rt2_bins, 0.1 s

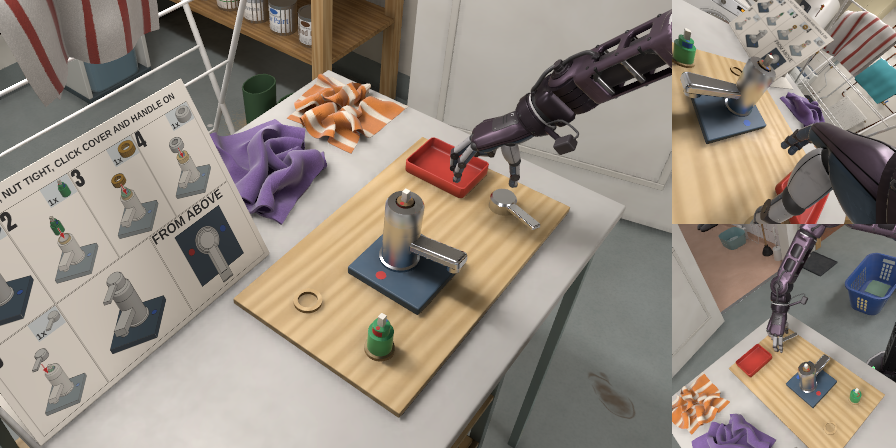R 309 -596 969, 0 0 -100, 100 -7 0, 72, tips 12 -3 104, 20 82 106, 5 82 105, -8 34 53, -19 34 48. Base. Camera 427 248 1683, 9 -70 -71, -99 -14 1

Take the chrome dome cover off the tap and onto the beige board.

0 139 139 137 128 128 125 27 128 128 128 128 128 128 128 128 128 128 128 129 128 128 128 128 128 128
